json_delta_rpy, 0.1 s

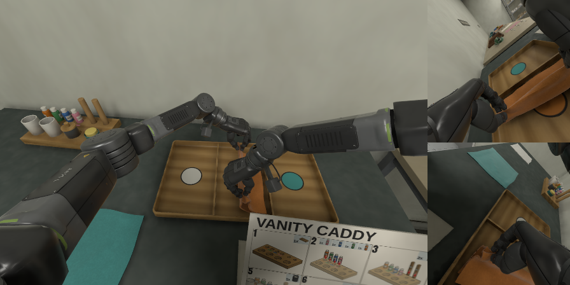R 410 24 65, 4 -19 -98, -18 96 -19, 0, tips 16 31 124, 23 47 125, 6 45 124, -10 43 56, -22 42 51. L 602 46 71, 5 -23 -97, -18 96 -23, 2, tips 16 -29 124, 24 -45 124, 7 -46 125, -10 -43 56, -22 -42 51. Base. Head 14 43. Camera 90 22 597, 68 18 -71, 25 -97 -1

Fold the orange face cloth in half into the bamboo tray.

{"right": {"position": {"x": 0.2, "y": 1.5, "z": -1.7}, "rotation": {"roll": -0.3, "pitch": -0.1, "yaw": 0.0}}, "left": {"position": {"x": -0.1, "y": 1.8, "z": -1.4}, "rotation": {"roll": -0.4, "pitch": -0.1, "yaw": 0.0}, "grip": 0.00}}
